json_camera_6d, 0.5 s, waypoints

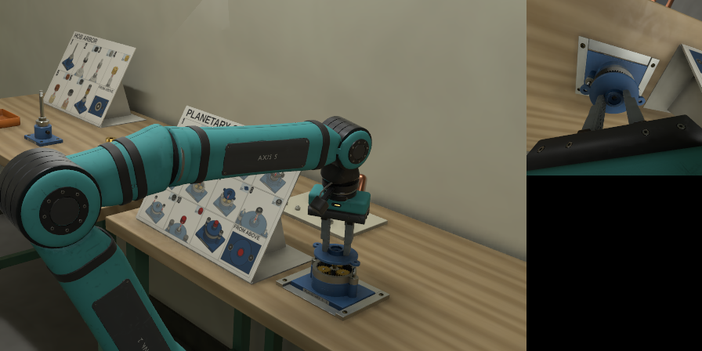R 144 140 1416, -1 89 45, -95 -15 29, 32. Base. Camera 696, 5 -94 -33
{"arm": {"position": [0.144, 0.140, 1.416], "rotation": [-0.324, 0.427, -0.844, -0.946, -0.151, 0.287], "gripper": 0.032}, "base": [0.000, 0.000, 0.000]}

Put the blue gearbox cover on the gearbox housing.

{"arm": {"position": [0.143, 0.162, 1.424], "rotation": [-0.324, 0.427, -0.844, -0.946, -0.151, 0.287], "gripper": 0.023}, "base": [0.000, 0.000, 0.000]}
